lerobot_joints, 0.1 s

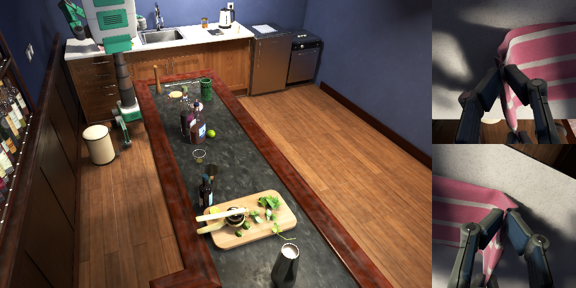R joints 94 -4 84 92 -87 -81 94, 391 111 1000, 1 3 -100, -1 100 3, 4. L joints 123 8 41 95 -53 -53 -121, 507 109 999, -1 3 -100, 0 -100 -3, 5. Torso joints 383. Base. Camera -2947 513 2069, 69 -38 -62, -49 -87 -1
{"right_j1.pos": 93.9, "right_j2.pos": -3.7, "right_j3.pos": 83.8, "right_j4.pos": 91.5, "right_j5.pos": -87.0, "right_j6.pos": -81.5, "right_j7.pos": 94.1, "right_grip.pos": 4, "left_j1.pos": 123.2, "left_j2.pos": 8.1, "left_j3.pos": 41.4, "left_j4.pos": 95.3, "left_j5.pos": -52.8, "left_j6.pos": -53.2, "left_j7.pos": -120.6, "left_grip.pos": 4, "t1.pos": 382.7, "forward.pos": 0.0, "left.pos": 0.0, "turn_left.pos": 0.0}

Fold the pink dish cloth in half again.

{"right_j1.pos": 94.7, "right_j2.pos": 5.0, "right_j3.pos": 86.0, "right_j4.pos": 100.4, "right_j5.pos": -86.4, "right_j6.pos": -80.6, "right_j7.pos": 94.4, "right_grip.pos": 3, "left_j1.pos": 123.4, "left_j2.pos": 1.4, "left_j3.pos": 44.2, "left_j4.pos": 89.1, "left_j5.pos": -49.6, "left_j6.pos": -59.6, "left_j7.pos": -119.2, "left_grip.pos": 3, "t1.pos": 382.2, "forward.pos": -0.1, "left.pos": 0.1, "turn_left.pos": 0.0}
